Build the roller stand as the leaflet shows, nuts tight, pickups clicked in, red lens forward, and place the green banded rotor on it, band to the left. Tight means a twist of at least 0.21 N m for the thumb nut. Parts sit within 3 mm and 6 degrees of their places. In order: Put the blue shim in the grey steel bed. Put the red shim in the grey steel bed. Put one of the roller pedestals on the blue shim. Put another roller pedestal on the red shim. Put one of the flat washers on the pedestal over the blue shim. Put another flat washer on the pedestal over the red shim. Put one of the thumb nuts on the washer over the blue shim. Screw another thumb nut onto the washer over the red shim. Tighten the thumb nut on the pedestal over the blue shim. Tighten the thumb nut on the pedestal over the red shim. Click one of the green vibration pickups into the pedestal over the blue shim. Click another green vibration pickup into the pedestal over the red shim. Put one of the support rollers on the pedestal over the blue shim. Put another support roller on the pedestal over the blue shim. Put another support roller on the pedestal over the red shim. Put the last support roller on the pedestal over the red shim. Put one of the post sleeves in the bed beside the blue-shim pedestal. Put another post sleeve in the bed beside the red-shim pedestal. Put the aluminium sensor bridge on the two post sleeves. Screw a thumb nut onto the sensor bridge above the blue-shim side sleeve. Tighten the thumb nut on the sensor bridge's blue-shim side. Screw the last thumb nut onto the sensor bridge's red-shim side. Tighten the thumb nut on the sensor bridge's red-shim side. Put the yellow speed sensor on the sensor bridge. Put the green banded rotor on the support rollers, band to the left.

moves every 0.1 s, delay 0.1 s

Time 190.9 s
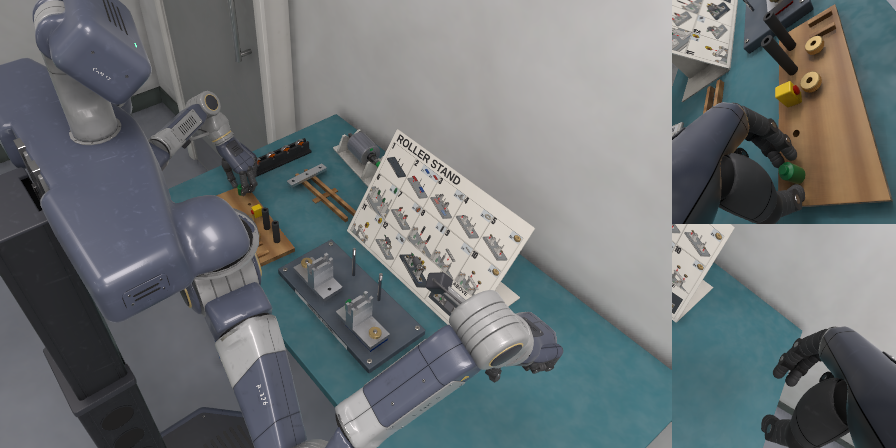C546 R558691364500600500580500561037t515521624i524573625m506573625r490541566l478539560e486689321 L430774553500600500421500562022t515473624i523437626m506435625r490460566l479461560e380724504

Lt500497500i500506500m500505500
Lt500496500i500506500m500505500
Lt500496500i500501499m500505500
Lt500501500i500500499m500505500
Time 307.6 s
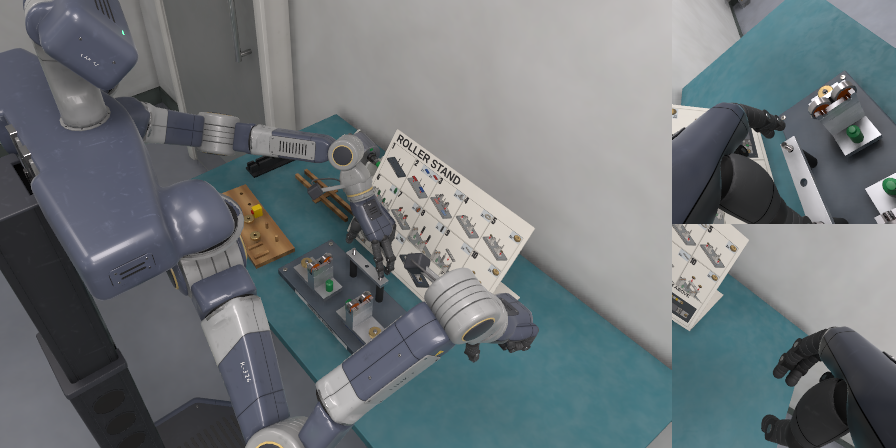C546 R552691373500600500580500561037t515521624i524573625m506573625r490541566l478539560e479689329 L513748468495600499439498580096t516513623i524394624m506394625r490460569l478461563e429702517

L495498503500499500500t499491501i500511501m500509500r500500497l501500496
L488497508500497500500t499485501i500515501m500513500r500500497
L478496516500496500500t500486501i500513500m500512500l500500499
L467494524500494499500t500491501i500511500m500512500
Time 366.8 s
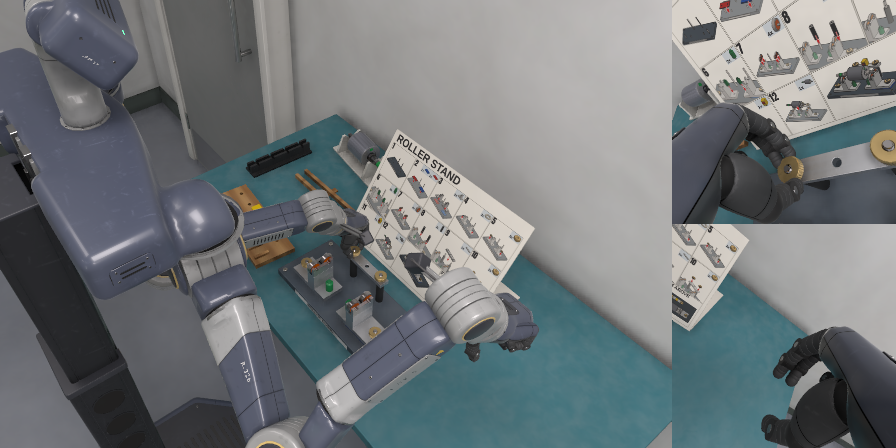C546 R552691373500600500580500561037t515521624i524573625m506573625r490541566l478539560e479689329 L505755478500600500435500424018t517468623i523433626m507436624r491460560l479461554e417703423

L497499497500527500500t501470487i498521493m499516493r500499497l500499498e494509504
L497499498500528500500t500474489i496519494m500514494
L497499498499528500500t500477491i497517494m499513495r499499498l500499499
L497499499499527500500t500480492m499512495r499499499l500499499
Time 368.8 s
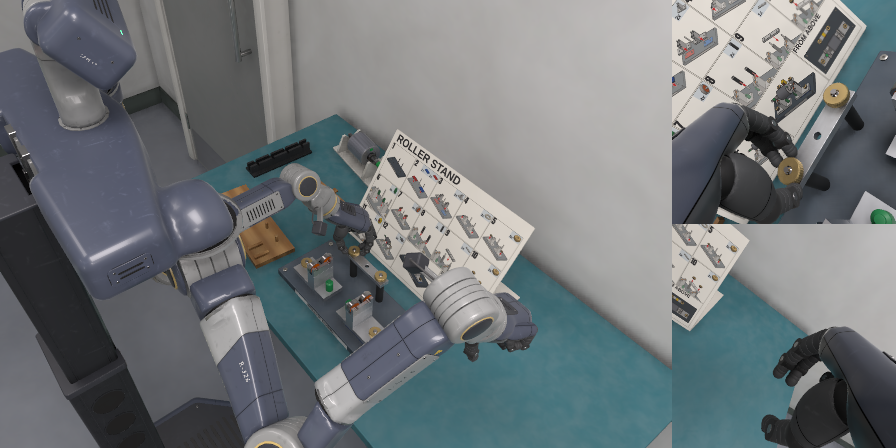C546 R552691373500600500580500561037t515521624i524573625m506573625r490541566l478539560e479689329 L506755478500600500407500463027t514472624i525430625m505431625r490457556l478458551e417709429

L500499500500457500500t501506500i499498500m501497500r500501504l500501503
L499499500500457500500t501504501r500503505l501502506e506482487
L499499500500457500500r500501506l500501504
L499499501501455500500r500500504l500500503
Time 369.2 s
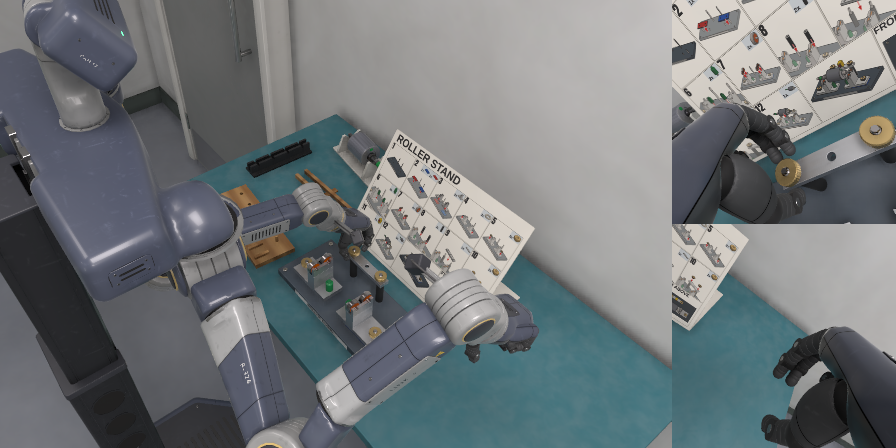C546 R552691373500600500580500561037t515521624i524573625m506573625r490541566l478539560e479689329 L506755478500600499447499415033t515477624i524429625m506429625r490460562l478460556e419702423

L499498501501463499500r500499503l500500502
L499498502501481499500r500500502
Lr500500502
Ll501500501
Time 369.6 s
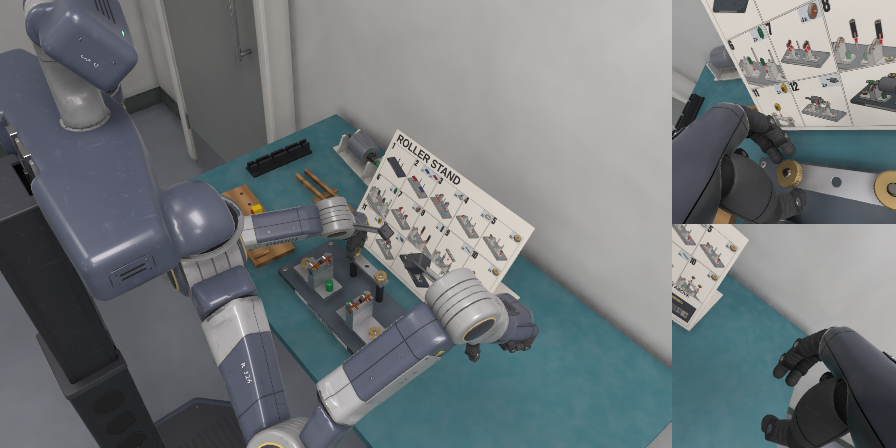C546 R552691373500600500580500561037t515521624i524573625m506573625r490541566l478539560e479689329 L507755478501600500471500404033t515477625i524429625m506429625r490459565l478460558e424699424

Lr500500501
L498500500500500500500t500494500i500505500m500504500l501501501
L498500500501499501500l500501501
L498501501t500495500i500505500m500504500
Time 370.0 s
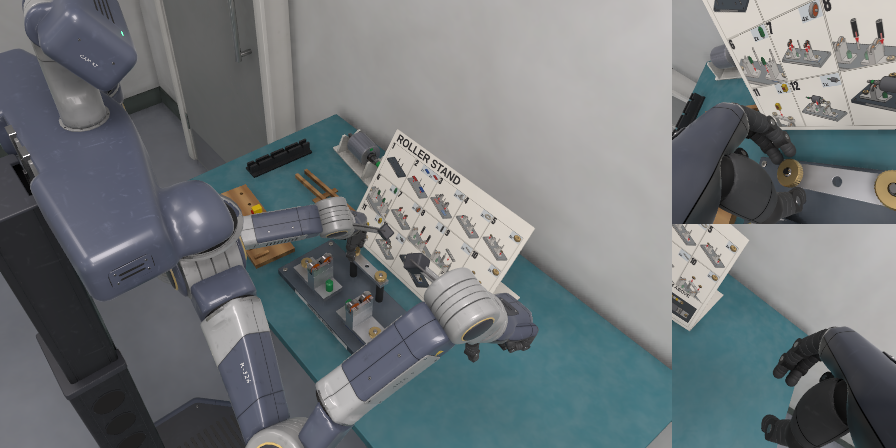C546 R552691373500600500580500561037t515521624i524573625m506573625r490541566l478539560e479689329 L506755478500600501471501404025t515473625i524433625m506432625r490460566l479461559e424699425

L498500501t500495500i500505500m500504500
L497500499t500500499m500504500
L497500497t500494498i499503499m500502499
L496500496500505500500t502477492i498512496m500509496r500500498l500500498e494506500
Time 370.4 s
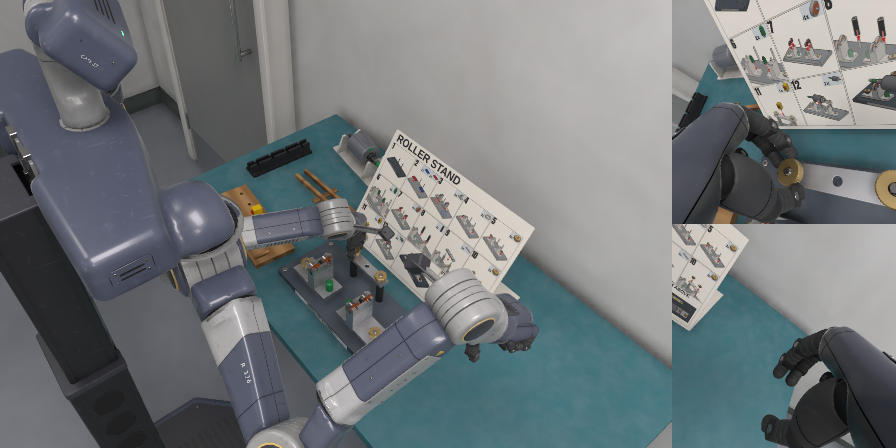C546 R552691373500600500580500561037t515521624i524573625m506573625r490541566l478539560e479689329 L506755478500600501471501404022t515471624i524434626m506434625r490460566l479461559e424699424

L496500496499516500500t504464484i497520492m499517492r500500497l501500497e486515502
L496500497499524500500t505460480i496526490m499521490r500500497e484515501
L496499498500527500500i496526489r500500497l501499497e486510499
L496499498500527500500i496527489m500521490r500500497e489507499
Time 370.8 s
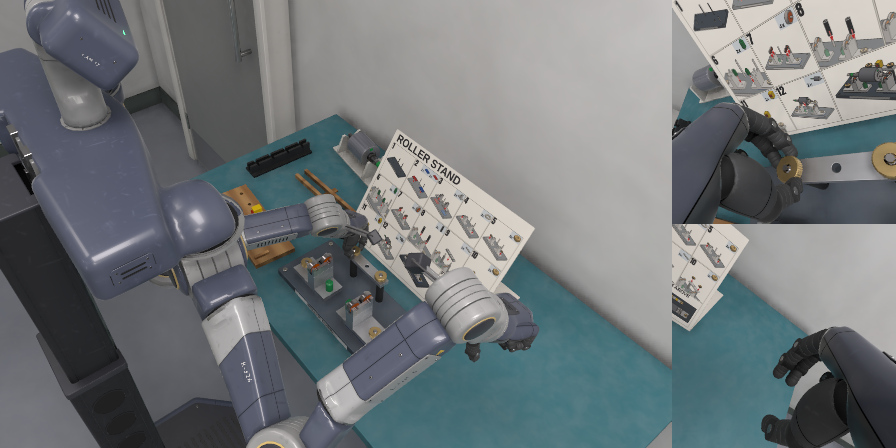C546 R552691373500600500580500561037t515521624i524573625m506573625r490541566l478539560e479689329 L505755478500600501440501420017t517466623i527434626m506435625r490460562l479460556e417705425

L497499499499527501500t502465483i495526490m500520491r500500497l500500498e492507501
L497499499499527501500t501470485i492520492m499517492r500500497l500500498
L497499499500527500500t501474489i492516494m499515494l500500498
L496499500500527500500t501480492i496514495m500512495r500499497l500499498
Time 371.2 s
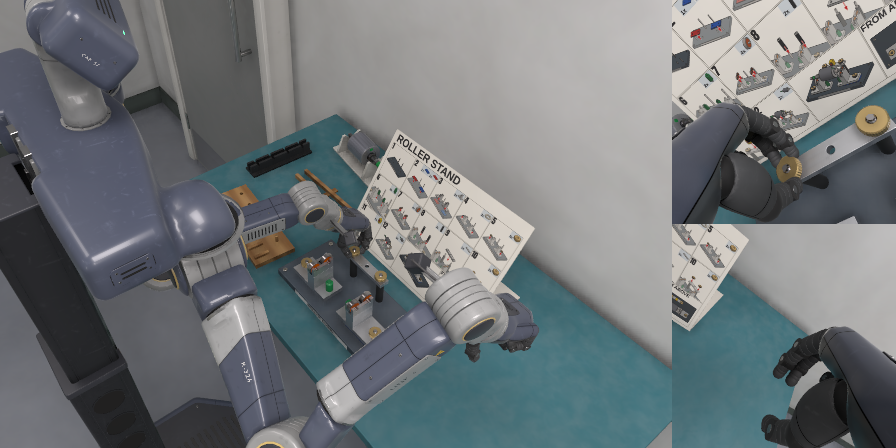C546 R552691373500600500580500561037t515521624i524573625m506573625r490541566l478539560e479689329 L505755478499600501414500449017t516466623i526435625m505434625r490460559l479460553e415708426

L496499500500527500500t500482493l500499498e502507509
L496499501500528500500t500483494i496514496m501511496e505507511
L496499501499528500500t500482493i496517494m501514494r499499499l500499499e507509515
L497499501499527500500t501479492i496518494m501516494
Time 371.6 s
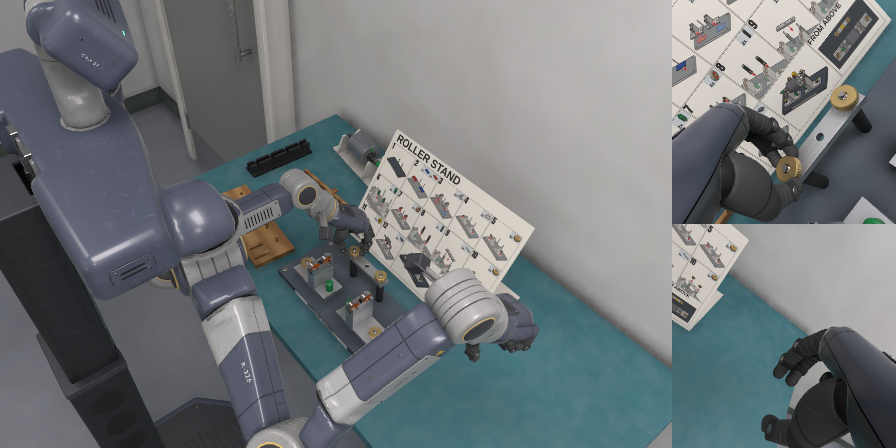C546 R552691373500600500580500561037t515521624i524573625m506573625r490541566l478539560e479689329 L505755478500600501401500487018t516467623i526434626m505434625r490458557l478459551e416712431

L497500501500527500500t501477491i496519493m500517493r500499499
L496499501500522500500t502473489i495520493m500518492r500498499
L496499501500512500500
Lt501474489m501517492
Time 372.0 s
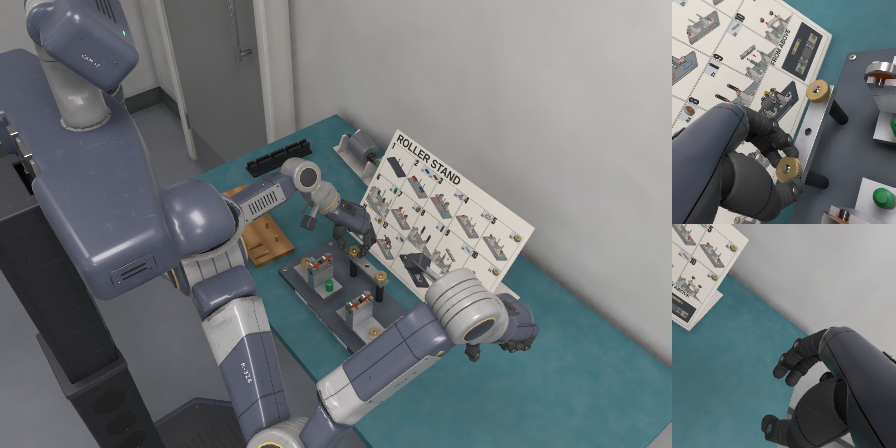C546 R552691373500600500580500561037t515521624i524573625m506573625r490541566l478539560e479689329 L505755479500600501401500512017t516467623i525435626m505434625r490457556l478458551e420714437

Lt501475490m501516493
hold
L497499500500498501500t500486496i498511497m500509497
L500499500500496501500t500499500i500501500m500501500
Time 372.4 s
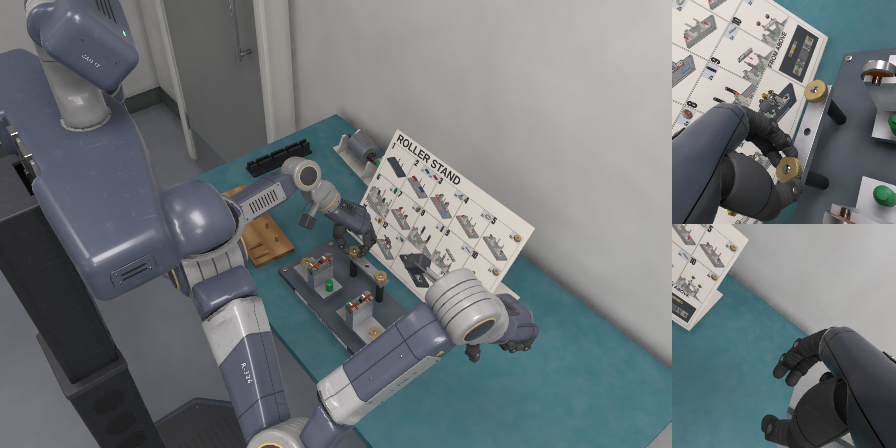C546 R552691373500600500580500561037t515521624i524573625m506573625r490541566l478539560e479689329 L505755478499600501401499510018t516468624i525435626m505434625r490457556l478458551e420714437

L501499500500487500500t500501500i500498500m500499500
L501500500500471500500t500501499i499497500m500497500
L500500500500460499500t500502499i499496500m500496500
L500499499500457499500t501505500i499496500m500495500r500501502l500501501
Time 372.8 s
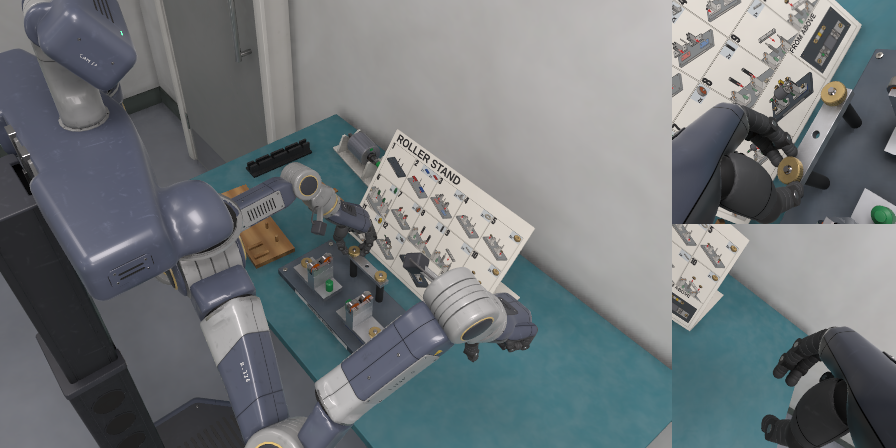C546 R552691373500600500580500561037t515521624i524573625m506573625r490541566l478539560e479689329 L506755479499600500406499466026t515472624i524431626m505430625r490457556l478459551e417710430

L500499499500457500500t501506500i500497500m501498500r500502503l500501503e499480480
L499499500500457500500t500505501r500502506
L499499500501457500500r500501504l501501506
L499499500501456500500i499501499
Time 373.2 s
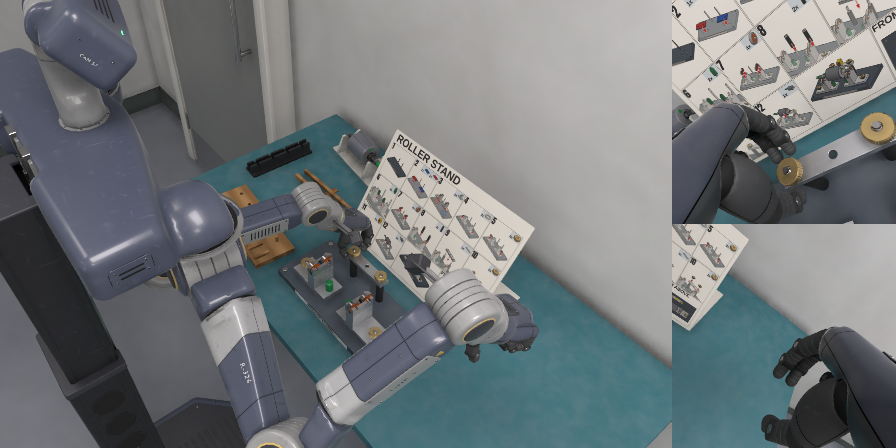C546 R552691373500600500580500561037t515521624i524573625m506573625r490541566l478539560e479689329 L506755478499600499439499421034t516477624i524428626m506429625r490459561l478460555e419702423

L499498501501461499500r500500502
L499498501501477499500r500500502l500500502
L499499501r500500502
Lr500500502
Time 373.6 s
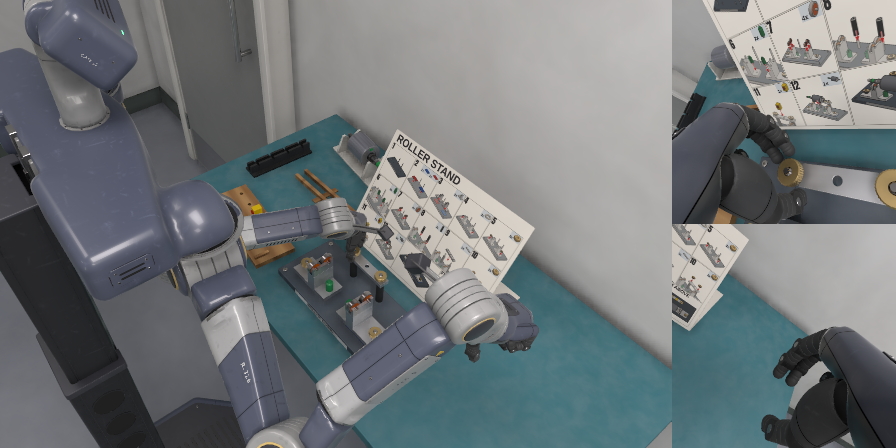C546 R552691373500600500580500561037t515521624i524573625m506573625r490541566l478539560e479689329 L506755478500600500471500404033t516477625i523430625m506429625r490459564l478460559e424699425

Lr500500502
hold
Lt499497500m500502500r500501501
L499500500t499494500i500508501m500505500
L499500500m500505500
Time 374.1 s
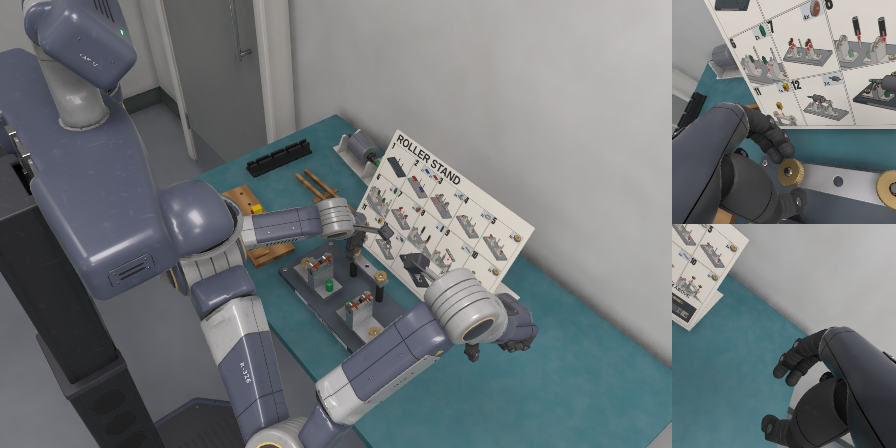C546 R552691373500600500580500561037t515521624i524573625m506573625r490541566l478539560e479689329 L506755478500600500471500404031t515476625i523430625m506430625r490460566l478460559e424699425

L499500500t500495500i500505500m500505500
Lt500498499i500503499
L498500498t502483495i499510497m500507497r500500499l501500499
L497500496500501500500t503471489i498516495m499512495r500500497l501500497
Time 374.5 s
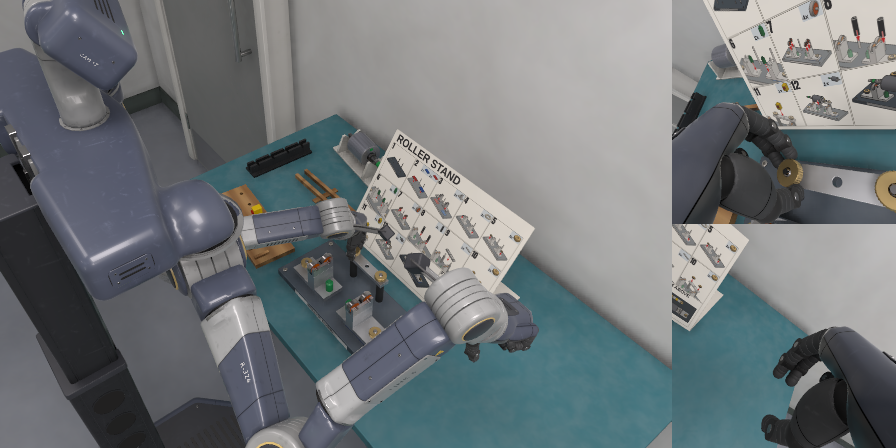C546 R552691373500600500580500561037t515521624i524573625m506573625r490541566l478539560e479689329 L506755478500600500471500404021t515471624i524435626m506435625r490460566l479460559e424699425

L497500495500508500500t504469488i497518494m499514494
L497500497499519501500t504468486i496521492m499516492r500500497l500500498
L496499498499525501500t504467484i496523491m500518491r500500497l500500498e485514500
L496499498500527500500t504468485l500500498e483519504
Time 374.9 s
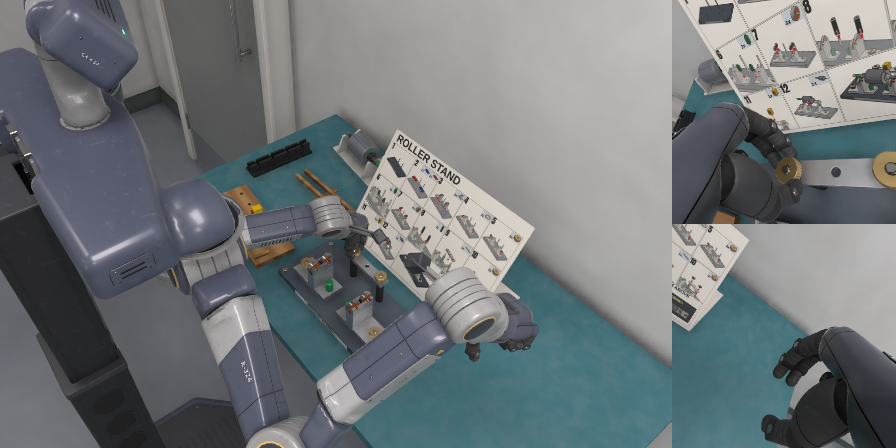C546 R552691373500600500580500561037t515521624i524573625m506573625r490541566l478539560e479689329 L506755478499600501446500416018t516467623i523434626m505435625r490460561l479460555e420702424

L496499498500527500500t502470486i497523491m501516492r500500497l501499498e487515504
L496499498499527500500t501472487i497521492m500515493l501499498
L496499499499527500500t500475489i498519493m500514494r500499497l500499498
L496499499500527500500t500477491i498518494m500513494l500500498
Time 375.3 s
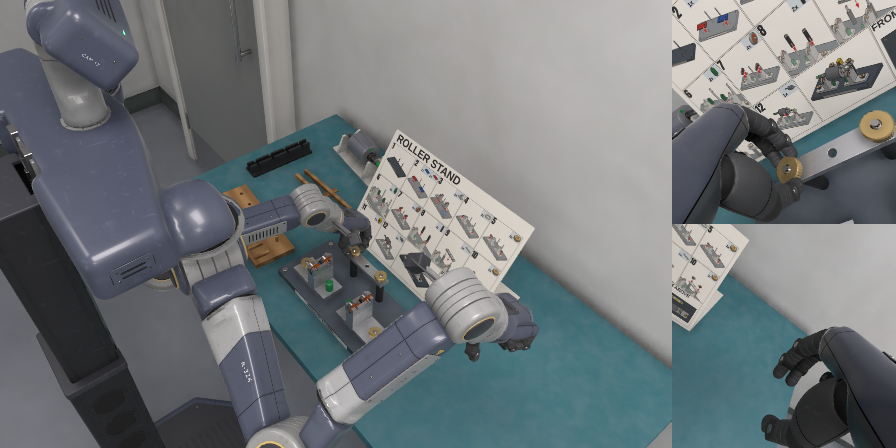C546 R552691373500600500580500561037t515521624i524573625m506573625r490541566l478539560e479689329 L506755478500600501418500443018t516467623i525434626m506435625r490460558l479459553e415707426

L496499499500527500500t500479492i497519494m500513495l500499498
L496499499499527500500t500480492i496517494r500499499
L496499500499527500500t501480493m500513495l500499499e507507513
L496499501500527501500m500514494r499499499
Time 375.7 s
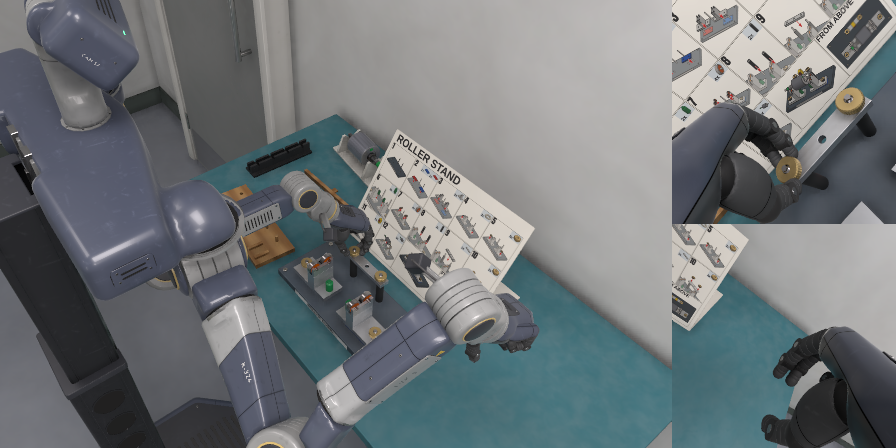C546 R552691373500600500580500561037t515521624i524573625m506573625r490541566l478539560e479689329 L505755478500600501403500475018t515467623i525435626m506434625r490459557l479458551e416711430

L496499501500527501500t502478492i497519494m500515494r499499499
L496499501500527500500t502477491
L496499501499520500500m500514494r500499499
Lt502478491i496517494
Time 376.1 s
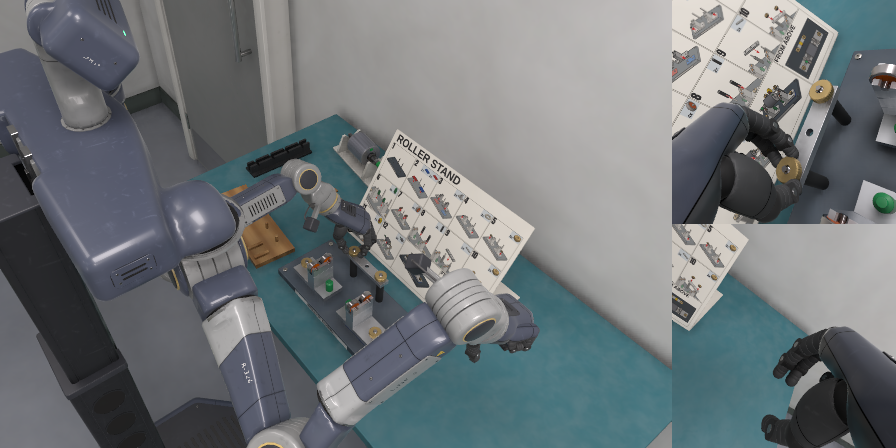C546 R552691373500600500580500561037t515521624i524573625m506573625r490541566l478539560e479689329 L505755479500600501401500510018t515468624i526435626m506434625r490458556l478458551e420714437

Lt502479492
hold
Lt502482493i497515495m500512495
L498499500500498500500t501491497i499507498m500506498
L501499500500495500500t500501500i500499500m500499500
